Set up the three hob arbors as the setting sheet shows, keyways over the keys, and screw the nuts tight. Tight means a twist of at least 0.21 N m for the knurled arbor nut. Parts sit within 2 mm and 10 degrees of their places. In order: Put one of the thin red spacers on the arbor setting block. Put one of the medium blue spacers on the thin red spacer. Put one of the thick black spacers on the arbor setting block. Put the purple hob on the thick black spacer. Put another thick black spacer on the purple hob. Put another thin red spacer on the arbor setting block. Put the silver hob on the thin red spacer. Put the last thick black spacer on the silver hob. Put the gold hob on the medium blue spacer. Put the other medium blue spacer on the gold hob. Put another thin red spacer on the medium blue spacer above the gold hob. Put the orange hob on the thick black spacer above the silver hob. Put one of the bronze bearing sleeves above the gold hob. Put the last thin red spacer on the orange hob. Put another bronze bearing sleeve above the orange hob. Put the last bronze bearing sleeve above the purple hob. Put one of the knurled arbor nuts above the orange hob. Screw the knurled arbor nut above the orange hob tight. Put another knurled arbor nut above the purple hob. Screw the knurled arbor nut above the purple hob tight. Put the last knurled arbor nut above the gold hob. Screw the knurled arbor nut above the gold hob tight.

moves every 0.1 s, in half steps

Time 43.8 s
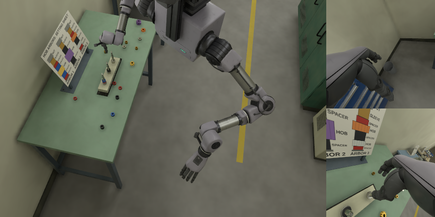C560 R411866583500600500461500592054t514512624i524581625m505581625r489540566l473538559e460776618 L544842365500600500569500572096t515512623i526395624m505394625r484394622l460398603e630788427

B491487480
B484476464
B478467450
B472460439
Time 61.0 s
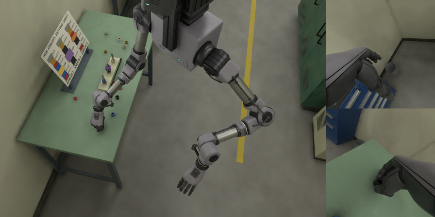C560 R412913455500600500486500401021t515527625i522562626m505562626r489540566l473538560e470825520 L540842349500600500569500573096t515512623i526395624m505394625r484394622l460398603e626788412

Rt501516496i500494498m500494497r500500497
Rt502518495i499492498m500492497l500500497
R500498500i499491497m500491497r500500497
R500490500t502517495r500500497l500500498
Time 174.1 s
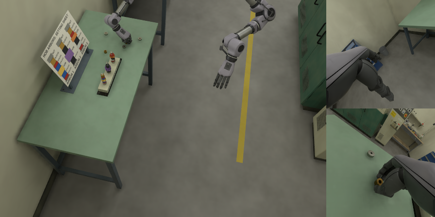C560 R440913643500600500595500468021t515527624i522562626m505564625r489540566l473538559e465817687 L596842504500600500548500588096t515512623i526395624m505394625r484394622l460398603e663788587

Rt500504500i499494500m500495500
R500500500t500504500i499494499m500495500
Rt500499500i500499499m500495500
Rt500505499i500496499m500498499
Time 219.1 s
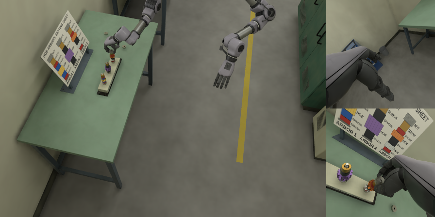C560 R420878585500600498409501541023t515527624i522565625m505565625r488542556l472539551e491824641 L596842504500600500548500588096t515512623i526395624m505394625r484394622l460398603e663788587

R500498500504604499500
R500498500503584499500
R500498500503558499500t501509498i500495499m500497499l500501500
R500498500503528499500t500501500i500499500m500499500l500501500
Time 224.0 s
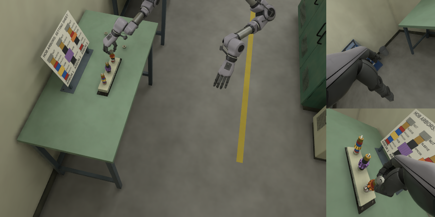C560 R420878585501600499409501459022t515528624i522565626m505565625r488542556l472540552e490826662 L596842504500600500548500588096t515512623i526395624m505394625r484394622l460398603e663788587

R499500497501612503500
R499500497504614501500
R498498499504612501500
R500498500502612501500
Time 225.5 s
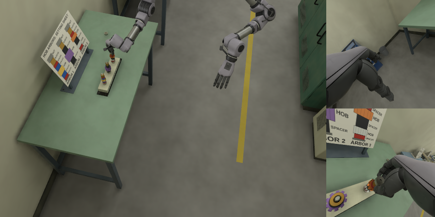C560 R420878585500600500452500588029t515524625i522569626m505569625r488542556l472540552e482817626 L596842504500600500548500588096t515512623i526395624m505394625r484394622l460398603e663788587

R500500500500474500500m500504500r500499506l500499505
R500502500500446500500r500499506l500499505
R501502503500416500500r500499505l500499504
R502502501500398500500r500499504
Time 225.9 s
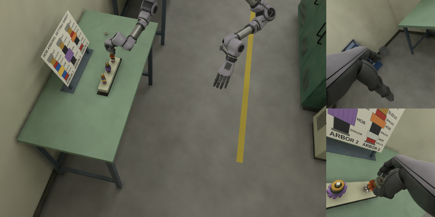C560 R420878585500600500425501566037t515520625i523573626m505573625r489540563l473538558e487821634 L596842504500600500548500588096t515512623i526395624m505394625r484394622l460398603e663788587

R502500501500388500500
R502500501499386502500
R500500500499386502500
R501500503497384501500
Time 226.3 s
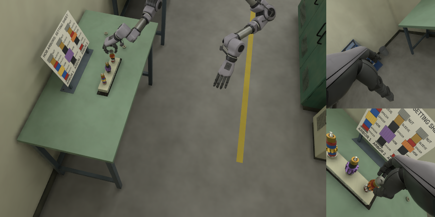C560 R420878585500600501400501491037t515520625i523573626m505573625r489540566l473538559e494826652 L596842504500600500548500588096t515512623i526395624m505394625r484394622l460398603e663788587

R499498502498384499500
R499498502498384499500
R498498499498386499500
R500500500498386499500
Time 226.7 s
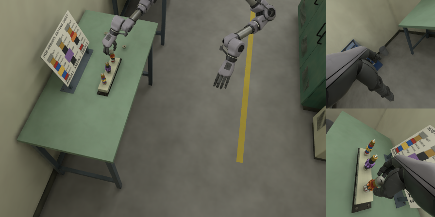C560 R420878585500600501439501421037t515520625i523573626m505573625r489540566l473538559e484826668 L596842504500600500548500588096t515512623i526395624m505394625r484394622l460398603e663788587

R500500500499386497500
R500498500499392497500t500503500i500496500m500498501
R500496500497408497500t500506500i499493500m500495501
R500498500497430497500t500509500m500492500
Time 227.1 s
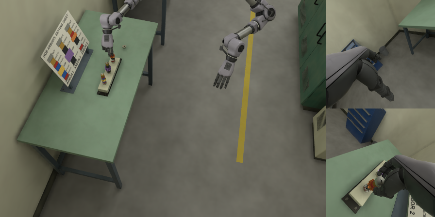C560 R420878585499600500511500401033t515523625i523570626m505571626r489540566l473538559e466820672 L596842504500600500548500588096t515512623i526395624m505394625r484394622l460398603e663788587

R500500500499462497500t500505500i499493500
R500498500501486498500t501500500i499494500m500494500
Rt501504499i500497499m500499499
R500500500501506498500t501511497i500495498m500497498r500501498l500500499
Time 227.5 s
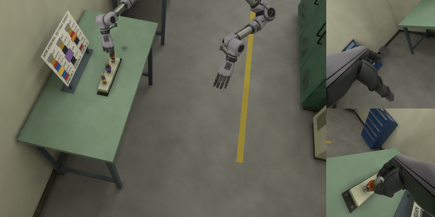C560 R420878585499600500527500404025t515525625i522565626m505565626r489540566l473538559e462819670 L596842504500600500548500588096t515512623i526395624m505394625r484394622l460398603e663788587

R500500500501528498500t501514497i500495498m500496498r500500497l500500497
R500500500500556500500
R501500498500584500500i499493498r500500497
R501500498500602500500t501513497i499492498m500494498r500500497l500500498
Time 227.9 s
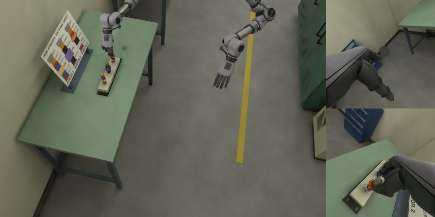C560 R420878586500600501492501400023t514527624i522566626m505565625r489540563l473538556e470822672 L596842504500600500548500588096t515512623i526395624m505394625r484394622l460398603e663788587

R501500498499614502500t502514496i499491497m500493497l500500498
R500500500499614502500t502516495r500500497l500500498
R500500500499616502500l500501498
R498500499501616503500t503516496r500501497l500501498
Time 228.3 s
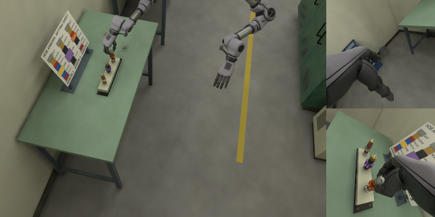C560 R420878585501600500422501438022t514528624i522565625m505565625r489540559l473538554e488826665 L596842504500600500548500588096t515512623i526395624m505394625r484394622l460398603e663788587

R499500497501614503500l500501498
R500500500501616503500
R500498500502616501500r500501499l500501499
R500500500502614501500
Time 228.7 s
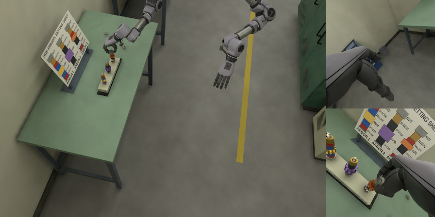C560 R420878585501600499401501514023t513527624i522565625m505565625r488541557l473539552e493825648 L596842504500600500548500588096t515512623i526395624m505394625r484394622l460398603e663788587

R500500500502618501500
R501500503502610501500m500491497r500501499l500501499
R501498503503592499500
R501498503503568499500t504511498i500494499m500494498
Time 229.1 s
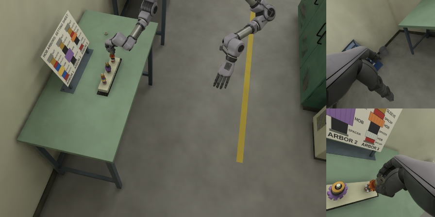C560 R420878585499600499439501579022t512528624i522564625m505566625r488542556l472540551e485819630 L596842504500600500548500588096t515512623i526395624m505394625r484394622l460398603e663788587

R501498503503538499500t502503500i500498500m500498500
Rt501500500i500501500m500501500r500499501l500499501
R502500501t501500500
Rt501500500i500501500m500502500
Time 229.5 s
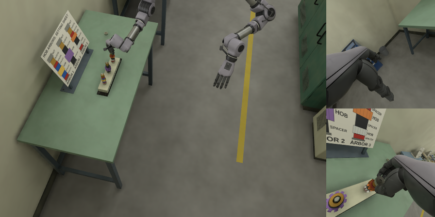C560 R420878586500600500453500588025t512526625i522566625m505566625r488542556l472540551e482817626 L596842504500600500548500588096t515512623i526395624m505394625r484394622l460398603e663788587

Rt501500500m500502500
Rt501497500i500503500m500504500
R500500500t502494499i501506499m500506500r500499503l500499502
R500500500500490500500m500504500r500499505l500499504
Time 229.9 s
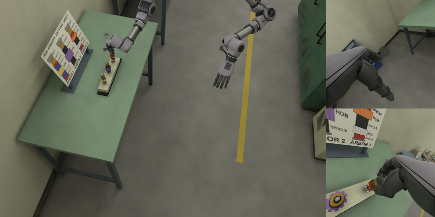C560 R420878585500600500452500588034t513522624i523570625m505572625r488541558l473539553e482817626 L596842504500600500548500588096t515512623i526395624m505394625r484394622l460398603e663788587

R500500500500464500500t502497500i500504500r500499506l500498505
R502502501500434500500r500499506l500499505
R502502501500404500500l500499504
R502500501500392500500t501503500i500498500m500497500r500500503
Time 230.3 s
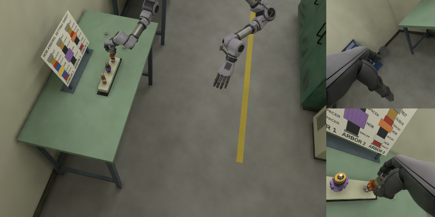C560 R420878585501600500414501552037t515520624i523573625m505572625r489540565l473537559e489821635 L596842504500600500548500588096t515512623i526395624m505394625r484394622l460398603e663788587

R502498501499406502500t500506500i500495500m500495500
R500498500499432502500m500495500
R500500500499466502500t500505500i500495500m500495500
Rt500504500i500495500m500495500
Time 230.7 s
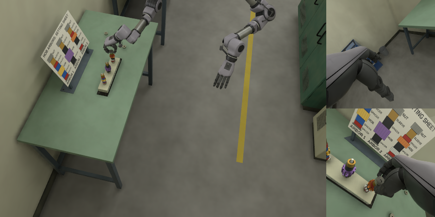C560 R420878585500600500401500513026t515526624i522568625m505567626r489540566l473537559e494825647 L596842504500600500548500588096t515512623i526395624m505394625r484394622l460398603e663788587

Rt500499500i500495500m500495500
Ri500495500m500500499
Rt501511498i500496499m500495498
R500502500501504498500t502525493i499491497m500490496r500500497l500500498
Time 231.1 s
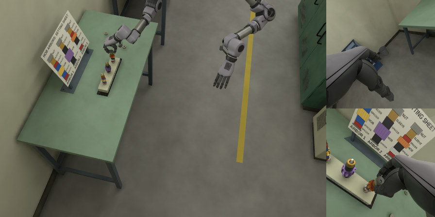C560 R420878585500600500401500514024t515527624i522565626m505565625r489540566l473537559e494825648 L596842504500600500548500588096t515512623i526395624m505394625r484394622l460398603e663788587

R500500500500512500500t503529490i499487495m500486494
R500500500500522500500t502523492i499488496m500488495r500500497l500500497
R500500500500532500500t503525491i499487496m500487495r500500497
R500500500500540500500t504526491i499486496m500486495l500500498
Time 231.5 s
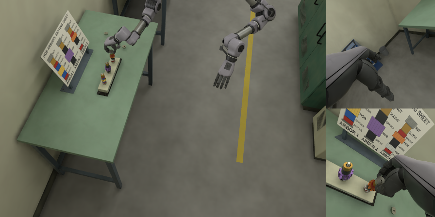C560 R420878585500600500405500531021t512528624i522564625m505565625r489540562l473537556e493824644 L596842504500600500548500588096t515512623i526395624m505394625r484394622l460398603e663788587

R499500502500542500500t506530489i499485495m500484494r500500497l500500498
R499500502500544500500t508533487i499484494m500482492r500501497l500500498
R501500503501544498500l500501498
R501500503501544498500t510533486r500501497l500501498
